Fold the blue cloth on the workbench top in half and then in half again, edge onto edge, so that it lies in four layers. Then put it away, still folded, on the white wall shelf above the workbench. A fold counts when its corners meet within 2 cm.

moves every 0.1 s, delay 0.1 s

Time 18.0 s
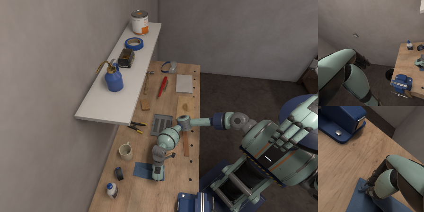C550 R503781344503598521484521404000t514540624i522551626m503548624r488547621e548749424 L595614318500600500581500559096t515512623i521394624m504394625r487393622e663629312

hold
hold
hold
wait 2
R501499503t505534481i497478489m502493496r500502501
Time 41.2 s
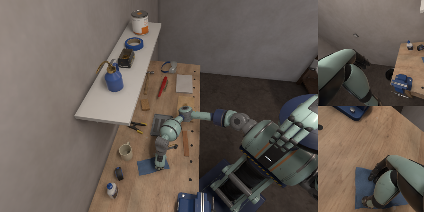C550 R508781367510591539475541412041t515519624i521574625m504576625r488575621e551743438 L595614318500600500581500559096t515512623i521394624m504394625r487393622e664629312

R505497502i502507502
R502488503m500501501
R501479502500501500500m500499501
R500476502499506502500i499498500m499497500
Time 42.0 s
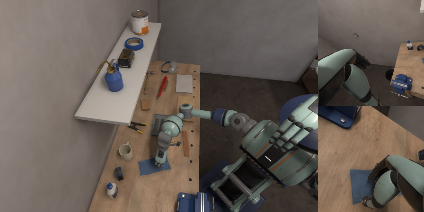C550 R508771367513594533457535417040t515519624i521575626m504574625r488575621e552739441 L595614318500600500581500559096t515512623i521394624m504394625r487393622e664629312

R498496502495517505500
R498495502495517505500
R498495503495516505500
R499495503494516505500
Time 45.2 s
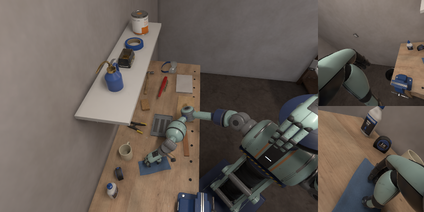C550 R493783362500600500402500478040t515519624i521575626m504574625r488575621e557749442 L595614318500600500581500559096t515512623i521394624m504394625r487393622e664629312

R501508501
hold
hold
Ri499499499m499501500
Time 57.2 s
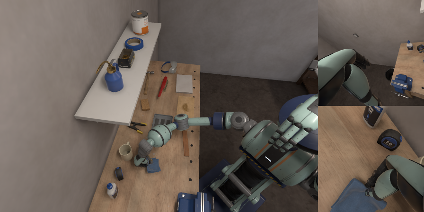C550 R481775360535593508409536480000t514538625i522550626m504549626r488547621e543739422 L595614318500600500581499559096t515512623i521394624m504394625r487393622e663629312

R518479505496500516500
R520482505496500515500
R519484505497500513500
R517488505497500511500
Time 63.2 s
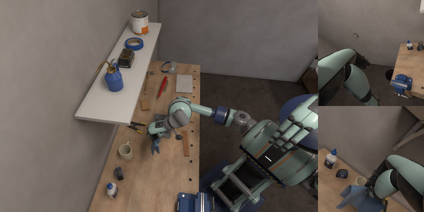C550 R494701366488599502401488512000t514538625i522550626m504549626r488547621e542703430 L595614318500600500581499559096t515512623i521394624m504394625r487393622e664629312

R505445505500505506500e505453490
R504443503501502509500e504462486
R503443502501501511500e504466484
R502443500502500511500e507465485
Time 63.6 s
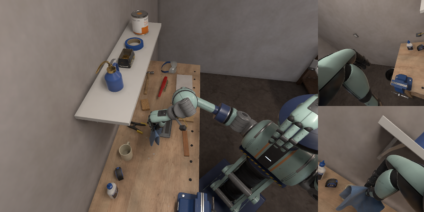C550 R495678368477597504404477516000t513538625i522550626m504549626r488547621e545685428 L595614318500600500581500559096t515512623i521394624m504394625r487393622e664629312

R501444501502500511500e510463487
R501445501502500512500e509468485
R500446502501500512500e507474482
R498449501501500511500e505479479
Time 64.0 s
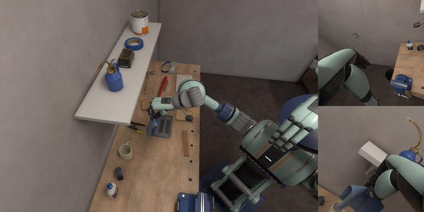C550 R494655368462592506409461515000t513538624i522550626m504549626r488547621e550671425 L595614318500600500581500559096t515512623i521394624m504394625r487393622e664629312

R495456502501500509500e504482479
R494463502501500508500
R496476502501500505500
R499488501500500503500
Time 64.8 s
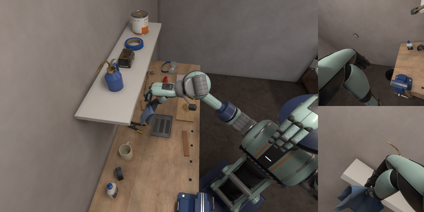C550 R490639369452587508414451515000t513538624i522550626m504549626r488547621e552665421 L595614318500600500581500559096t515512623i521394624m504394625r487393622e663629312

hold
hold
R502500500
hold
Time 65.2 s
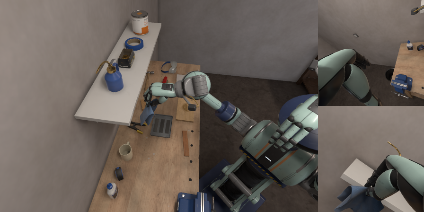C550 R490639368452587508414451515000t513538624i522550626m504549626r488547621e552665421 L595614318500600500581500559096t515512623i521394624m504394625r487393622e663629312

hold
hold
hold
hold
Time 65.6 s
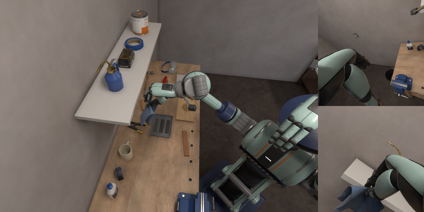C550 R490639368452587508414451515000t513538624i522550626m504549626r488547621e552665421 L595614318500600500581500559096t515512623i521394624m504394625r487393622e663629312

hold
hold
hold
hold
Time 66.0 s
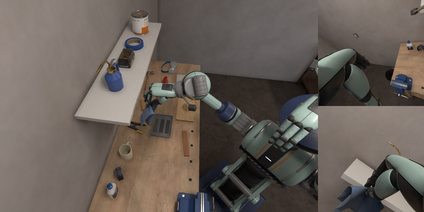C550 R490639368452587508414451515000t513538624i522550625m504549626r488547621e552665421 L595614318500600500581500559096t515512623i521394624m504394625r487393622e663629312

hold
hold
hold
hold
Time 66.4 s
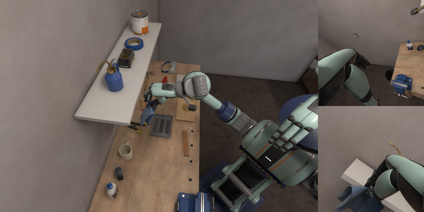C550 R490639368452587508414451515000t513538624i522550625m504549626r488547621e552665421 L595614318500600500581500559096t515512623i521394624m504394625r487393622e663629312

hold
hold
hold
hold
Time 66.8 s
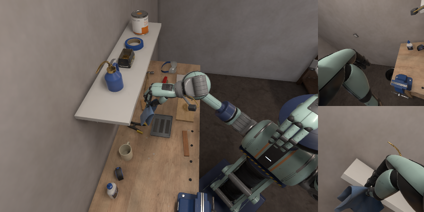C550 R490639368452587508414451515000t513538624i522550625m504549626r488547621e552665421 L595614318500600500581500559096t515512623i521394624m504394625r487393622e663629312

hold
hold
hold
hold
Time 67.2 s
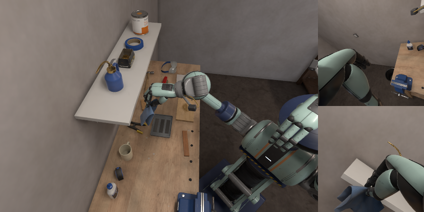C550 R490639368452587508414451515000t513538624i522550625m504549626r488547621e552665421 L595614318500600500581500559096t515512623i521394624m504394625r487393622e663629312

hold
hold
hold
hold
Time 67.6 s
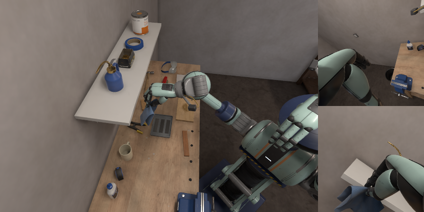C550 R490639368452587508414451515000t513538624i522550625m504549626r488547621e552665421 L595614318500600500581500559096t515512623i521394624m504394625r487393622e663629312

hold
hold
hold
hold
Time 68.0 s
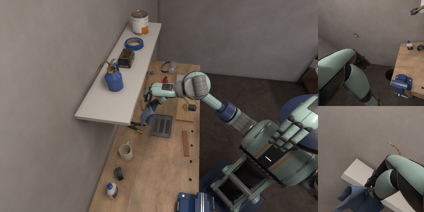C550 R490639368452587508414451515000t513538624i522550625m504549626r488547621e552665421 L595614318500600500581500559096t515512623i521394624m504394625r487393622e663629312

hold
hold
hold
hold
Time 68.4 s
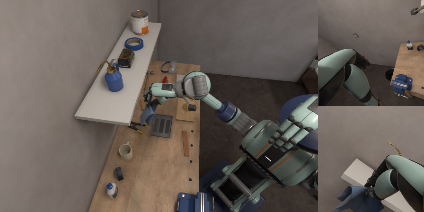C550 R490639368452587508414451515000t513538624i522550625m504549626r488547621e552665421 L595614318500600500581500559096t515512623i521394624m504394625r487393622e663629312

hold
hold
hold
hold
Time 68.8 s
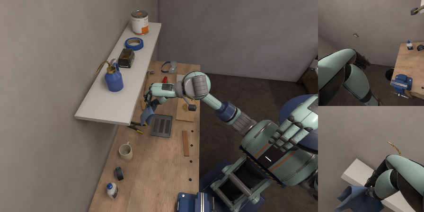C550 R490639368452587508414451515000t513538624i522550625m504549626r488547621e552665421 L595614318500600500581500559096t515512623i521394624m504394625r487393622e663629312

hold
hold
hold
hold
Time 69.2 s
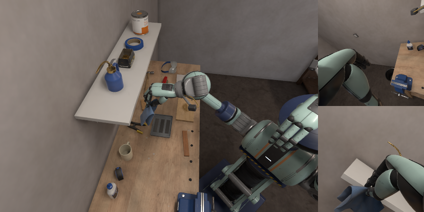C550 R490639368452587508414451515000t513538624i522550625m504549626r488547621e552665421 L595614318500600500581500559096t515512623i521394624m504394625r487393622e663629312

hold
hold
hold
R491499503
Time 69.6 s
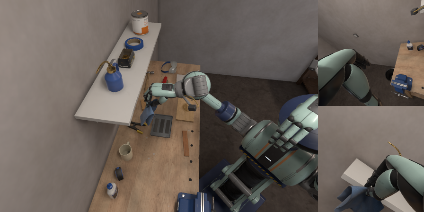C550 R490639368452587508414451515000t513538624i522550625m504549626r488547621e552665421 L595614318500600500581500559096t515512623i521394624m504394625r487393622e663629312

R480499504500500501500
R473500505500500502500
R473500505
R474501506500500502500
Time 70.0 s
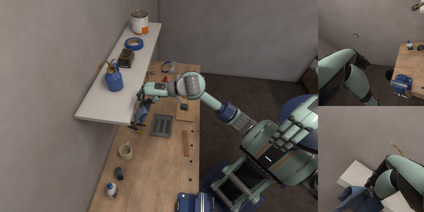C550 R480639370451587508415450515000t513538624i522550625m504549626r488547621e551666419 L595614318500600500581500559096t515512623i521394624m504394625r487393622e663629312

R475501505501500503500
R475502505
R475504505500500502500
R475504506
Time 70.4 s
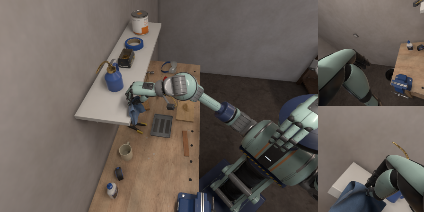C550 R469640372449585509416448514000t513538624i522550625m504549626r488547621e549668417 L595614318500600500581500559096t515512623i521394624m504394625r487393622e663629312

R475505506
R475504505500500501500
R476503505
R476502505
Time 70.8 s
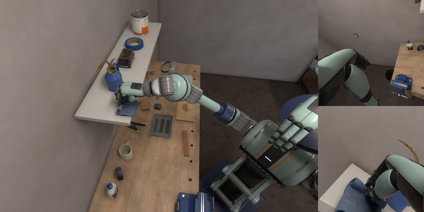C550 R457642374448585509416447514000t513538624i522550625m504549626r488547621e548668413 L595614318500600500581500559096t515512623i521394624m504394625r487393622e663629312

R476501506
R479502505
R483502505
R491502503
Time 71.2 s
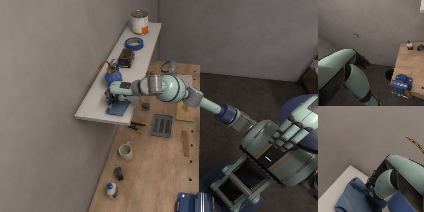C550 R447643376448585509416447514000t513538624i522550625m504549626r488547621e548667406 L595614318500600500581500559096t515512623i521394624m504394625r487393622e663629312

R499501502
hold
hold
hold
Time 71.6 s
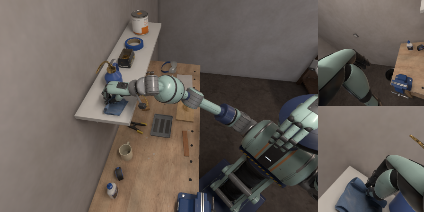C550 R446643376448585509417447514000t513538624i522550625m504549626r488547621e548667406 L595614318500600500581500559096t515512623i521394624m504394625r487393622e663629312

hold
hold
hold
hold
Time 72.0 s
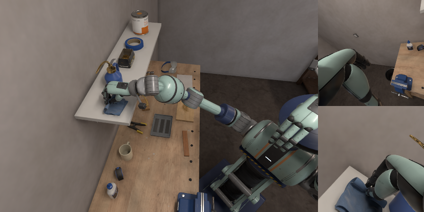C550 R446643376448585509417447515000t513538624i522550625m504549626r488547621e548667406 L595614318500600500581500559096t515512623i521394624m504394625r487393622e663629312

hold
hold
hold
hold
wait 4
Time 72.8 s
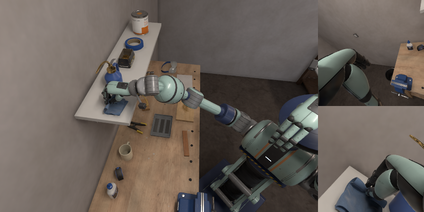C550 R446643376448585509417447515000t513538624i522550625m504549626r488547621e548667406 L595614318500600500581500559096t515512623i521394624m504394625r487393622e663629312

hold
hold
hold
hold
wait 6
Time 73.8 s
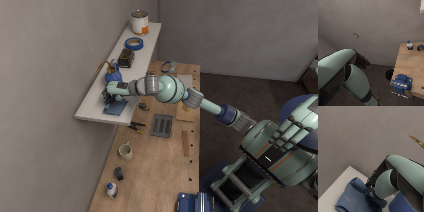C550 R446643376448585509417447515000t513538624i522550625m504549626r488547621e548667406 L595614318500600500581500559096t515512623i521394624m504394625r487393622e663629312

hold
hold
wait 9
R502499501500500501500t506536481i497478489m501489494r500501500
R502498501501500503500t504519491i498492496m501500497r499509501
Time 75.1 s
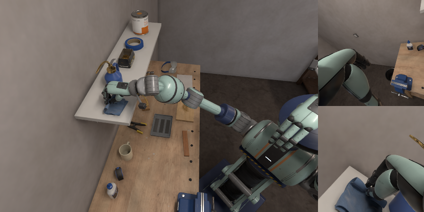C550 R446643376448585509417447515000t513538624i522550625m503549626r488547621e548667405 L595614318500600500581500559096t515512623i521394624m504394625r487393622e663629312

R502497501501500504500t502496499i500513501m500516501r499516501
R502497502500500504500t502486500i500518500m501516500r500516501
R502497502500500504500t502482502i500519500m501516500r501509499e500499489
R501497502501500504500t501487501i500511499r501508499e500499489
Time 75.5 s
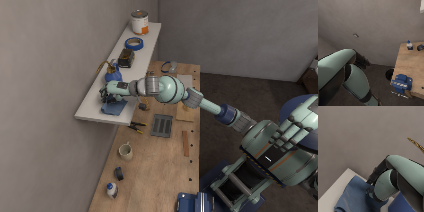C550 R445641376443582509419442514017t515532624i521564626m503564626r487563622e548668408 L595614318500600500581500559096t515512623i521394624m504394625r487393622e663629312

R502496502501500504500t500496500i500503499m501504499
R502496501500500504500i500499500
R501497501500500504500
R501497501500500504500
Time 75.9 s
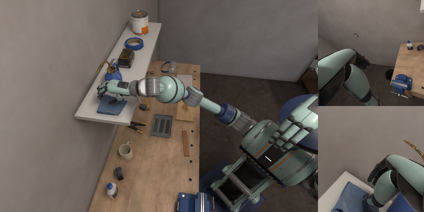C550 R445640376439578510423438514031t515524624i521570625m504570625r488569621e548668409 L595614318500600500581500559096t515512623i521394624m504394625r487393622e664629312

R502498502m500500501
R502498502
hold
hold
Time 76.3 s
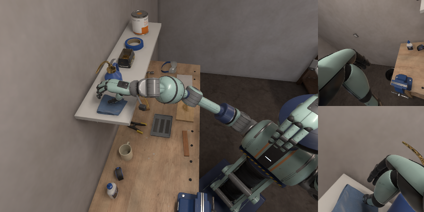C550 R444639376437577511425436514031t515524624i521570626m504570626r488569621e548668409 L595614318500600500581500559096t515512623i521394624m504394625r487393622e664629312

hold
R503500501
Rt500501501i500497500m500498500r500499500
R501500505t500504501i500494500m500494500r500495500
R498499510501500501500t500505500i500494500
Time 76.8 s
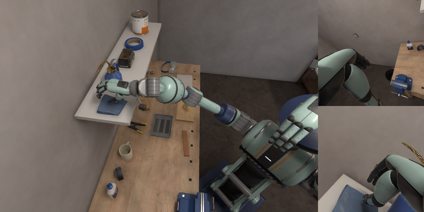C550 R444638377437577511425436514027t515525625i521567626m504567626r488568621e548668409 L595614318500600500581500559096t515512623i521394624m504394625r487393622e664629312

R496500513t500507500i500495500m500494500r500495500
R494501514500500502500t500505499i500497499m500499499r500496500
R493503513t501512497i500493498m500497499
R494504512500500502500t500501500i500499500m500499500
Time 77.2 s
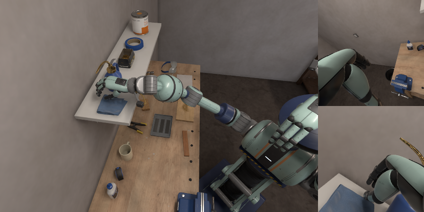C550 R440639382435575511426434513013t515534624i521560625m504563625r488562622e547669411 L595614318500600500581500559096t515512623i521394624m504394625r487393622e664629312

R496505508t500505499i500497500m500497500
R497505506t499496501i500503501m500500501
R500506503
R502506502m500501500
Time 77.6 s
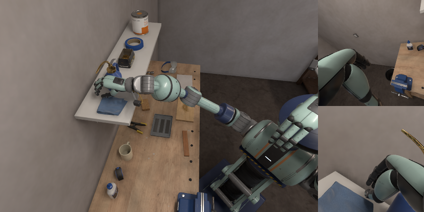C550 R437641384434574511427433513012t515534624i521561625m504561626r488562621e547670412 L595614318500600500581500559096t515512623i521394624m504394625r487393622e664629312

R504505501
R504504501
R506502500
R507501500
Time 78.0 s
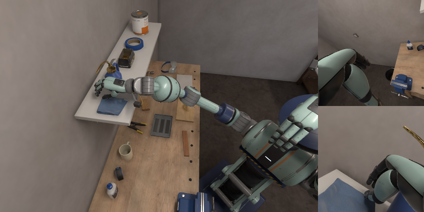C550 R438642384434574511427433513014t515533624i521562626m504562625r488562621e546672414 L595614318500600500581500559096t515512623i521394624m504394625r487393622e664629312

R508500500
R507500500
R507500500
R507500499
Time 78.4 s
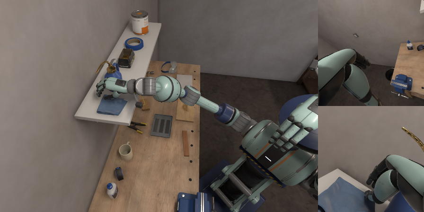C550 R440642383434574511427433513014t515533624i521562626m504562625r488562621e546672415 L595614318500600500581500559096t515512623i521394624m504394625r487393622e664629312

hold
hold
hold
R502496502500499501500
R500493503500499502500
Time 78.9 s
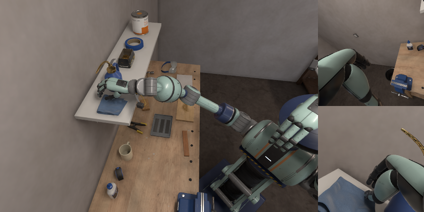C550 R441642383434574511427433513014t515533624i521562626m504562625r488562621e546673416 L595614318500600500581500559096t515512623i521394624m504394625r487393622e664629312

R498493504500500502500
R495496505
R495501505
R496505504
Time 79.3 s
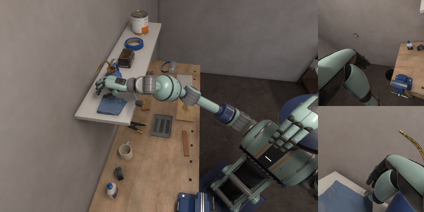C550 R438640385433573511428432513014t515533624i521562626m504562625r488562621e546671413 L595614318500600500581500559096t515512623i521394624m504394625r487393622e664629312

R499507502
R502507502
R504505501
R504503501
